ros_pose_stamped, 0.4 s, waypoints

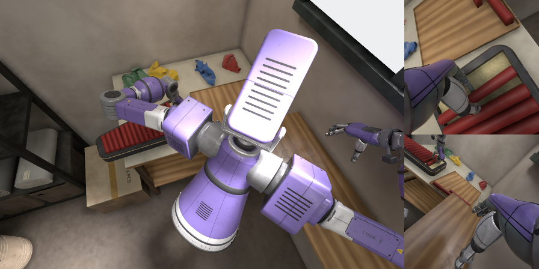R 331 -270 372, 0 0 -100, 47 88 0, 96, tips 15 -12 123, 21 106 124, 4 106 125, -13 107 122. L 225 463 82, -43 21 -88, -80 36 48, 18, tips 15 -24 124, 15 -69 125, 7 -44 72, -10 -40 66. Base. Camera -229 -63 1006, 41 30 -86, 60 -80 0
right_pose: {position: {x: 0.3306, y: -0.2703, z: 0.3724}, orientation: {x: -0.240, y: -0.971, z: 0.001, w: 0.002}}
right_gripper: {position: 0.0960}
right_thumb: {thumb_x: 0.0150, thumb_y: -0.0120, thumb_z: 0.1231}
right_index: {index_x: 0.0211, index_y: 0.1057, index_z: 0.1242}
right_middle: {middle_x: 0.0040, middle_y: 0.1062, middle_z: 0.1253}
right_ring: {ring_x: -0.0125, ring_y: 0.1067, ring_z: 0.1216}
left_pose: {position: {x: 0.2250, y: 0.4633, z: 0.0818}, orientation: {x: 0.523, y: -0.816, z: -0.210, w: 0.127}}
left_gripper: {position: 0.0176}
left_thumb: {thumb_x: 0.0148, thumb_y: -0.0239, thumb_z: 0.1243}
left_index: {index_x: 0.0152, index_y: -0.0694, index_z: 0.1253}
left_middle: {middle_x: 0.0067, middle_y: -0.0436, middle_z: 0.0719}
left_ring: {ring_x: -0.0099, ring_y: -0.0401, ring_z: 0.0657}
base: {forward: 0.0000, left: 0.0000, turn_left: 0.000}

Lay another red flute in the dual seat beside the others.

left_pose: {position: {x: 0.2146, y: 0.4689, z: 0.0824}, orientation: {x: 0.524, y: -0.816, z: -0.210, w: 0.127}}
left_gripper: {position: 0.0178}
left_thumb: {thumb_x: 0.0151, thumb_y: -0.0244, thumb_z: 0.1243}
left_index: {index_x: 0.0150, index_y: -0.0688, index_z: 0.1253}
left_middle: {middle_x: 0.0061, middle_y: -0.0436, middle_z: 0.0740}
left_ring: {ring_x: -0.0099, ring_y: -0.0402, ring_z: 0.0655}
base: {forward: -0.0003, left: 0.0000, turn_left: 0.000}
